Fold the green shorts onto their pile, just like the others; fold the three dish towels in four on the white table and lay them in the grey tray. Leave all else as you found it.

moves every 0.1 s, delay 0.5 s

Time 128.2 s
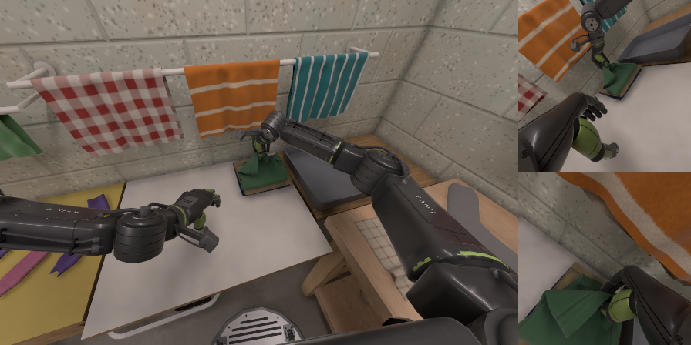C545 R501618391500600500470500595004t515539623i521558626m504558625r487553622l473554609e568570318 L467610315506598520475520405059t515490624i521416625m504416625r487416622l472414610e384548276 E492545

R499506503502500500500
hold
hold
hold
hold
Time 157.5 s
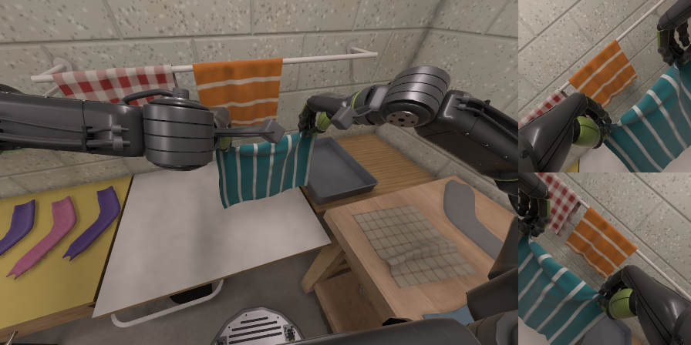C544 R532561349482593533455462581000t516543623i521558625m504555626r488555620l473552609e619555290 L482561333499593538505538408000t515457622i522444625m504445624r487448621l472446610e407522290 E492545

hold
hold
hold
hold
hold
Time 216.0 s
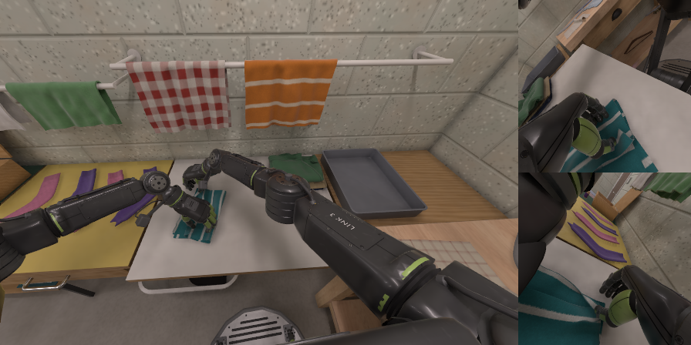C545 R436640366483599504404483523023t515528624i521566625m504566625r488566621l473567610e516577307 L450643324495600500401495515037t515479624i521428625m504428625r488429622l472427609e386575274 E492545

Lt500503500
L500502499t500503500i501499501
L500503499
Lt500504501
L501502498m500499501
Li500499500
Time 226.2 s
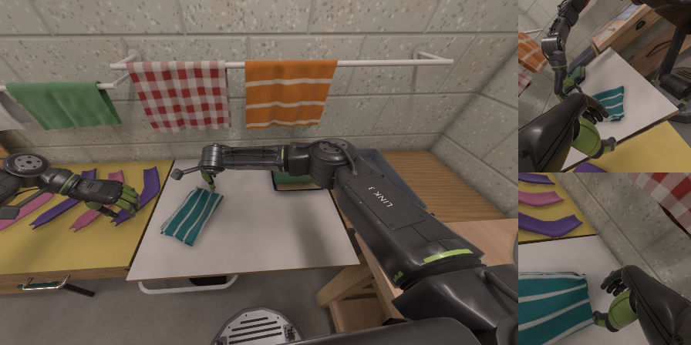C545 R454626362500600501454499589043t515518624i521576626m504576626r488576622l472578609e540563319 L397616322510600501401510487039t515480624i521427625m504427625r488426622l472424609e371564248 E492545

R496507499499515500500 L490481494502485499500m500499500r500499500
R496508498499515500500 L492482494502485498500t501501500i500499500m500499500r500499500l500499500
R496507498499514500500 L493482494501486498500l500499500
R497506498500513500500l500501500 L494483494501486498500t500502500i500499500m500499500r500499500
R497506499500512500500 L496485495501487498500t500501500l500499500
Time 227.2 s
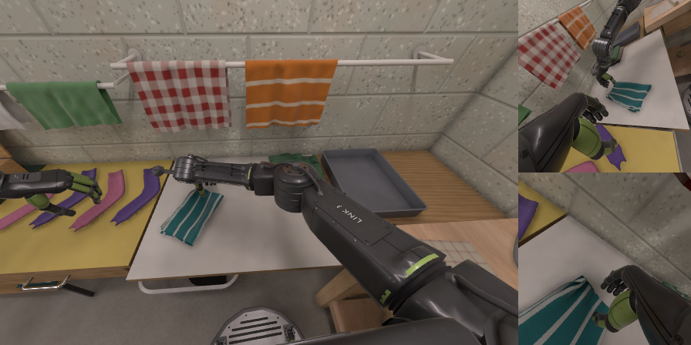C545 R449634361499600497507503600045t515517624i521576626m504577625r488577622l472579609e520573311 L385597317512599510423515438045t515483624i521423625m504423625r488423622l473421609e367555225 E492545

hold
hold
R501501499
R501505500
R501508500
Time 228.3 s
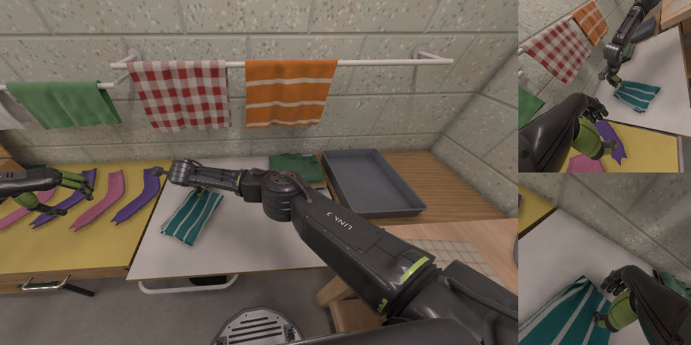C545 R448638361499600496517504598045t515517624i521576626m504577625r488577622l472580609e514575307 L383594316512599512430517431046t515483624i521423625m504423625r488422622l472420609e367554221 E492545

hold
R501500499
R501502499
R501504498
R502503498
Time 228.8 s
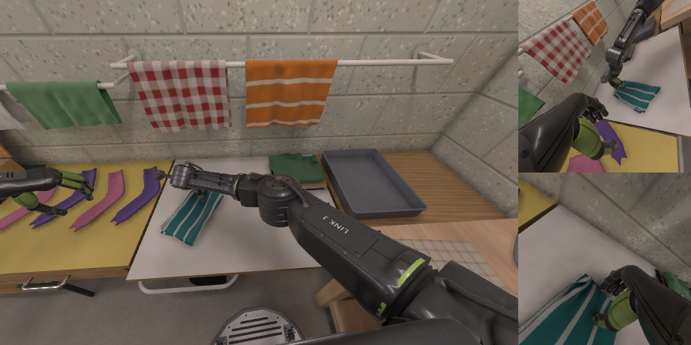C545 R448642362500600497517503598045t515517624i521576626m504577625r488577622l472580609e513576305 L383594316512599512430517431046t515483624i521423625m504423625r488422622l472420609e368554221 E492545

R502502498
Ri500501499
R502502499
Ri500501500
Rt500499500
hold
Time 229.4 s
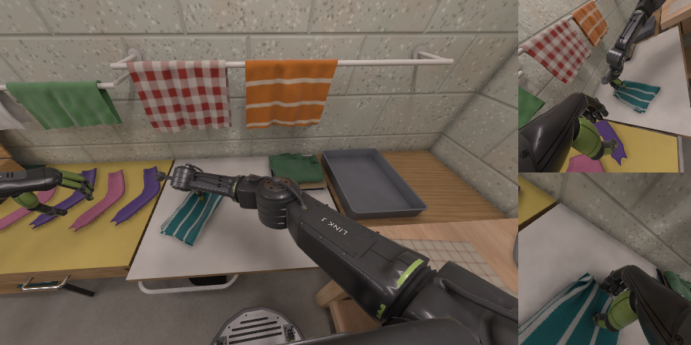C545 R448643362500600497517503598045t515517624i521576626m504577625r488577622l472580609e512577305 L383594316512599512430517431046t515483624i521423625m504423625r488422622l472420609e368554221 E492545

hold
R502501498t501504500i500498500r500495500l500495500
R501502497t501512499i500494500m501497500
R501502496t502520496i499490498m501495499l500495500
R502501496t502523495i499488498m500494499r500498500l500497500
R503501497t502518495i500489498m500493499r500496500l500496500
R502501497t501511497i500492499m500494499r500495500l500495500
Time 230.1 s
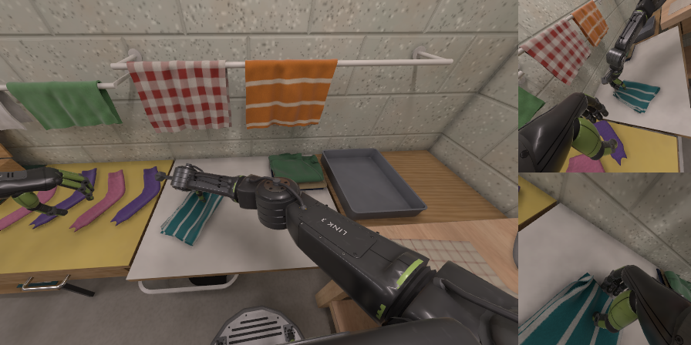C545 R448643362500600497517503598046t515517624i521577625m504577625r488577622l472580609e512577305 L383594316512599512430517431046t515483624i521423625m504423625r488422622l472420609e367554222 E492545

R501500496t500507498i500493499m500494499r500494500l500494500
R501500495t500503500i500496500m500496500r500495500l500495500
R501501495t500505499i500495499m500496500r500496500l500496500
R501501496t500504499m500497500r500496500l500497500
R501502496t500506499i500494499m500496500l500496500
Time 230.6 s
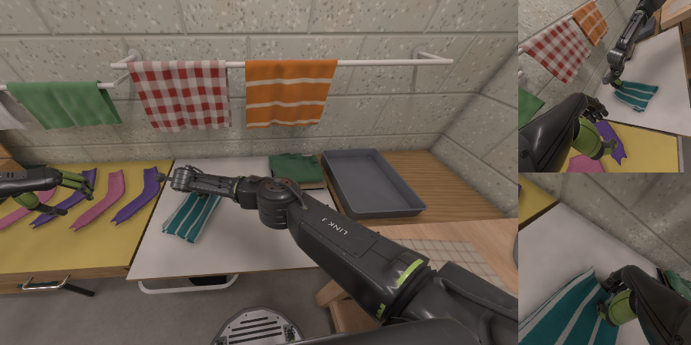C545 R448644361500600497517503598018t517537620i520567624m504572624r488572621l472574609e512577305 L383594316512599512430517431046t515483624i521423625m504423625r488422622l472420609e367554222 E492545

R501502496r500497500
R501502495t500507498i500493499m500496500
R501502495t500508497i500491498m500495499r500497500l500498500
R501502495m500494499l500498500
R501502495t500509496r500497500l500498500
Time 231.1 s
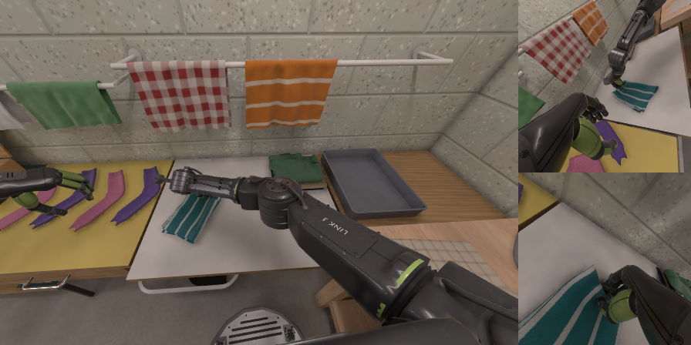C545 R448644360500600497517503598005t517543619i521561623m504564624r488564622l472566609e513578305 L383594316512599512430517431046t515483624i521423625m504423625r488422622l472420609e367554221 E492545

R501502495t500510496i499491497l500498500
R501502495m500495498r500498500l500498500
R501502495i499490497
R501502495t500510496i500490497
Rm501495498
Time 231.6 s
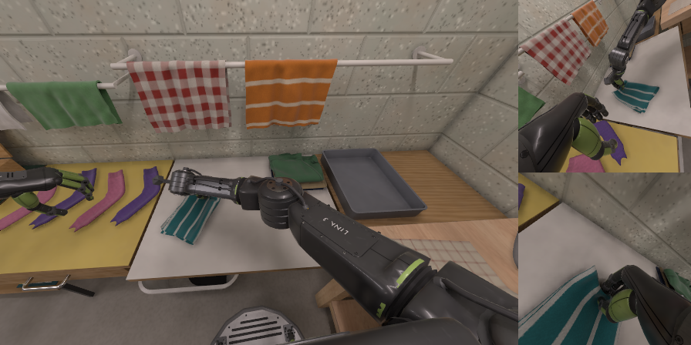C545 R447644359500600497517503598003t517543620i521560624m504562625r487560622l472562609e513578305 L383594316512599512430517431046t515483624i521423625m504423625r488422622l472420609e367554222 E492545

R502502496r500499500l500499500
Rt500511496
Rm500495498
R501502498
Ri499489497m500494498r500499500
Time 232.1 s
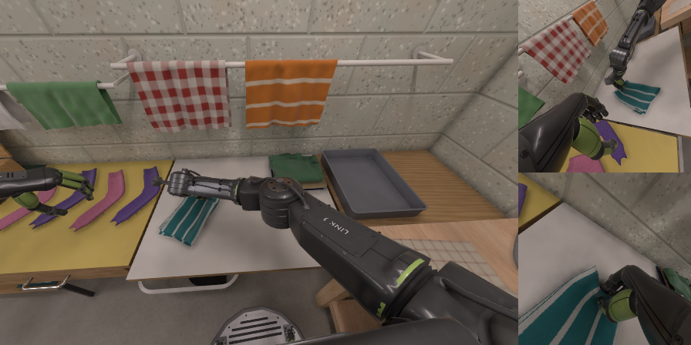C545 R447644357500600497517503598002t518544620i520560624m503561625r487558622l473559609e514578306 L383594316512599512430517431046t515483624i521423625m504423625r488422622l472420609e367554222 E492545

hold
Rl500499500
Rt500512495i500489496r500498499
R502500497499500500500
R502496496
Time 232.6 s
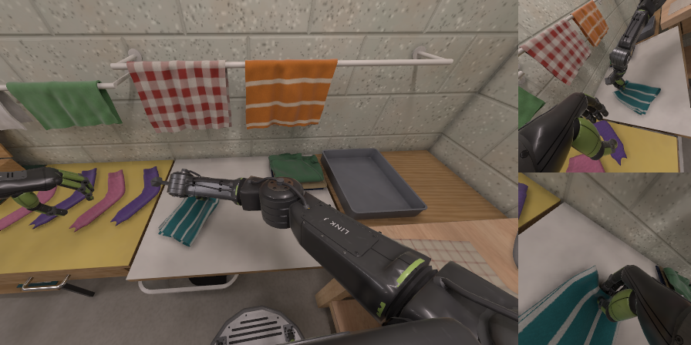C545 R447644357500600497517503598002t518544621i521560625m504561625r487557622l473558609e514578306 L383594316512599512430517431046t515483624i521423625m504423625r488422622l472420609e367554222 E492545

R502491497499499500500
R503486497i500488496m501495498
R504484496499499501500l500499500
R504483496
R504483496500498500500m500494498
R504483496
R505484496500498500500r500499500
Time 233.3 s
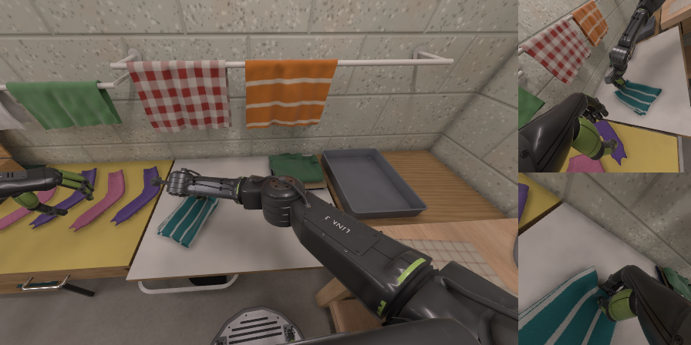C545 R447642356500600496517504599001t518544621i521560625m504560625r487555621l473557609e515577306 L383594316512599512430517431046t515483624i521423625m504423625r488422622l472420609e368554221 E492545

R506485496500498500500t499513495
R506486496500498500500
R505488495500498500500i499488496
R504491496500498500500l500499500
R503495498i499487496m500494498r500499500
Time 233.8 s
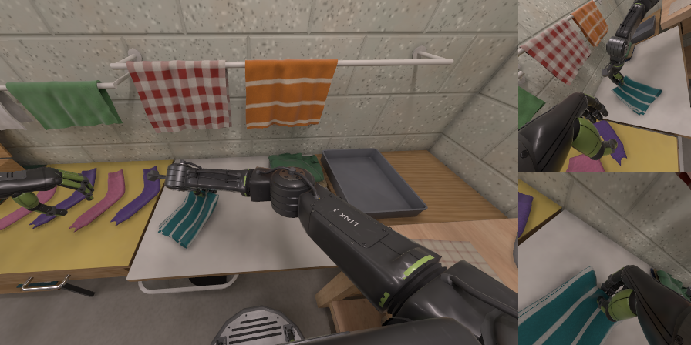C545 R449634355499600496514504599000t519544621i522560625m504559625r487555621l473557609e520574310 L383594316512599512430517431046t515483624i521423625m504423625r488422622l472420609e367554221 E492545

Rt499513494
Rt499514494
Ri499487495m501494497l500499500
Rr500499500
hold
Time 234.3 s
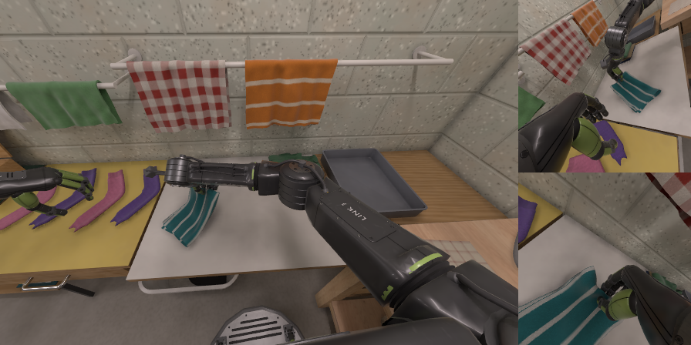C545 R451627353500600496510504599000t519544622i522560625m504559625r487554621l473556609e524572313 L383594316512599512430517431046t515483624i521423625m504423625r488422622l472420609e367554221 E492545

R501491497e498492501
R502481493500499500500
R503474492501498500500
R504472491501498500500
R504470491502498500500
R505470492502498500500
R506469493502498500500e506483504
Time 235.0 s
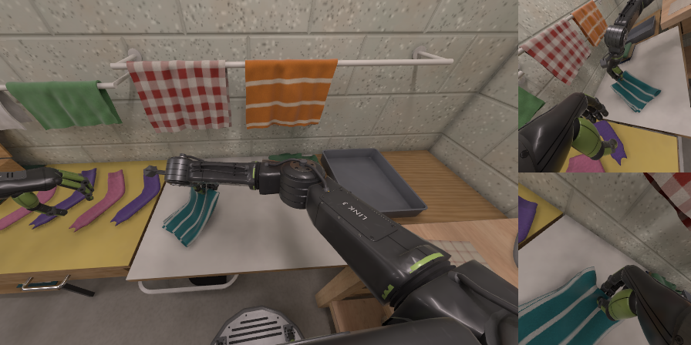C545 R451626352500600496510504599000t519544622i522559626m504558625r487553621l473555609e524571313 L383594316512599512430517431046t515483624i521423625m504423625r488422622l472420609e367554221 E492545

R508469493502497500500e507475505
R513467494503497500500e512472506
R518466494503496500500e517471506 Le500501500
R523466494504496500500e521468505
R527465495504496500500e524470504
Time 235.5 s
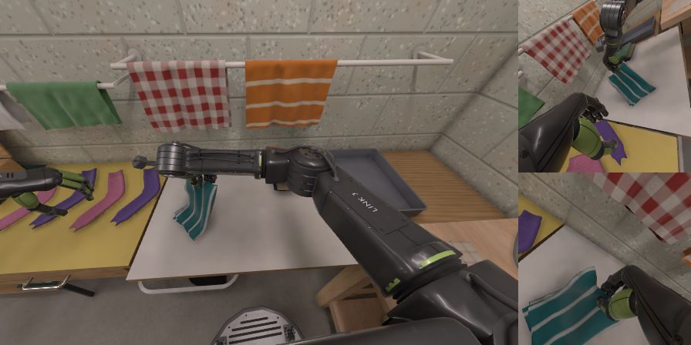C545 R452612348500600499507501600000t519544622i522559626m504558625r487553621l473555609e528564316 L383594316512599512430517431046t515483624i521423625m504423625r488422622l472420609e367554221 E492545

R530469496504497499500
R531474497503497500500
R533481498503498500500
R536484499503498500500
R539486499
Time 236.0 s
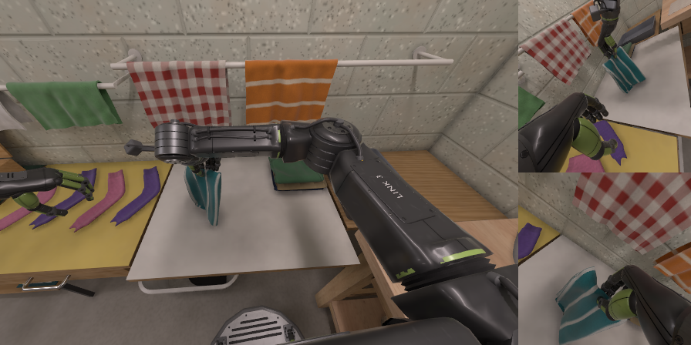C545 R459594346499600505500495600000t519544622i522560626m504558625r487553621l473555609e537549319 L383594316512599512430517431046t515483624i521423625m504423625r488422622l472420609e367554221 E492545

R541486499502499500500e539493497
R544487499502499500500e541493494
R546488499502499500500e544495491
R548490499
R549491499501499500500
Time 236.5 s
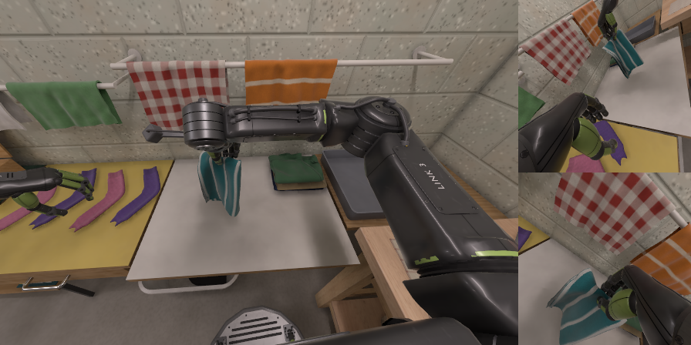C545 R474583345499599511496489599000t519544622i522560626m504558625r487553621l473555609e555542321 L383594316512599512430517431046t515483624i521423625m504423625r488422622l472420609e367554221 E492545

R549494499501499500500
R548496500
R548497500
R547497500
R546498500
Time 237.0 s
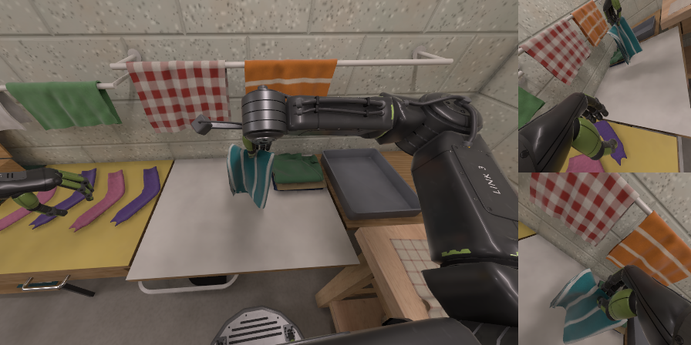C545 R499576345498599515494484599000t519544622i522560626m504558625r487553621l473555609e578540317 L383594316512599512430517431046t515483624i521423625m504423625r488422622l472420609e367554221 E492545

R546499500
R547500501
R547499501500501500500
R546499501
R545499502499501500500
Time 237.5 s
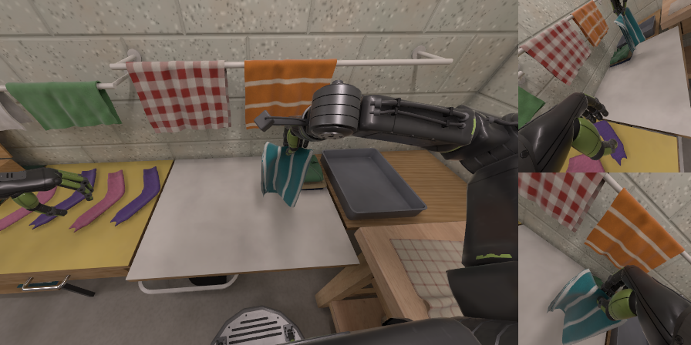C545 R525574345498599517493483598000t519544622i522560626m504558625r487553621l473555609e603544304 L383594316512599512430517431046t515483624i521423625m504423625r488422622l472420609e367554221 E492545

R544499502
R544499502
R543499502499500500500
R542499501
R542499501499501500500
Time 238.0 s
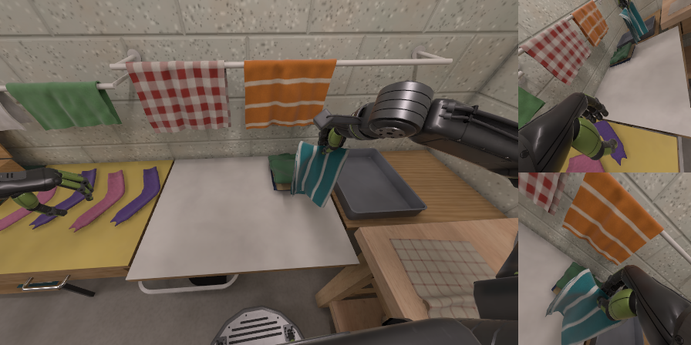C545 R549574346499599516494484598000t519544622i522560626m504558625r487553621l473555609e621548286 L383594316512599512430517431046t515483624i521423625m504423625r488422622l472420609e367554222 E492545

R541499502
R539499502499500499500
R537500502
R536501502498500500500
R535502502
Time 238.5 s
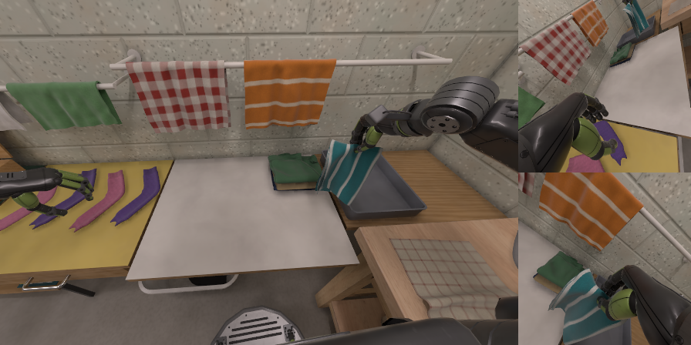C545 R572574347499599514494486599000t519544622i522560626m504558625r487553621l473555609e630551268 L383594316512599512430517431046t515483624i521423625m504423625r488422622l472420609e366554222 E492545

R534503502498500500500
R533503503498500499500
R531503503497501499500
R529503502
R527503502498500500500
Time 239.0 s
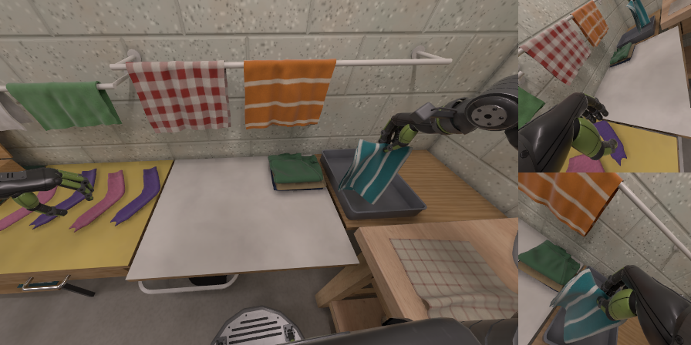C545 R592574348499599512494488599000t519544622i522560626m504558625r487553621l473555609e632552257 L382594316512599512430517431046t515483624i521423625m504423625r488422622l472420609e366554222 E492545

R525503501498500500500
R517502501498500500500
R507500500
hold
hold
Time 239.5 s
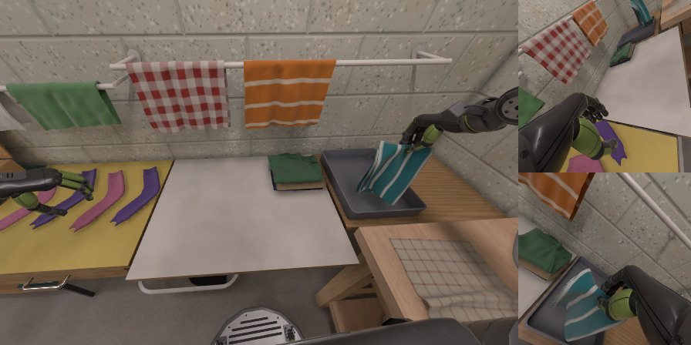C545 R608576350500600507495493600000t519544622i522560626m504558625r487553621l473555609e633552253 L382594316512599512430517431046t515483624i521423625m504423625r488422622l472420609e366554222 E492545

hold
hold
R500499500
R499500500
hold
